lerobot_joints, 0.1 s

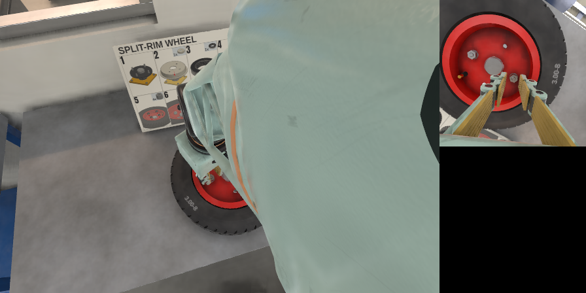R joints 13 24 118 0 37 160, 644 -141 924, 0 0 -100, -12 99 0, 31. Torso joints 6. Base. Camera 450 -39 1575, 35 -23 -91, -52 -85 1
{"j1.pos": 13.1, "j2.pos": 24.2, "j3.pos": 118.4, "j4.pos": 0.2, "j5.pos": 37.2, "j6.pos": 159.9, "grip.pos": 18, "t1.pos": 6.4, "forward.pos": 0.0, "left.pos": 0.0, "turn_left.pos": 0.0}

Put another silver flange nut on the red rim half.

{"j1.pos": 15.9, "j2.pos": 22.5, "j3.pos": 117.7, "j4.pos": 0.2, "j5.pos": 39.7, "j6.pos": 143.1, "grip.pos": 20, "t1.pos": 6.3, "forward.pos": 0.0, "left.pos": -0.1, "turn_left.pos": 0.0}
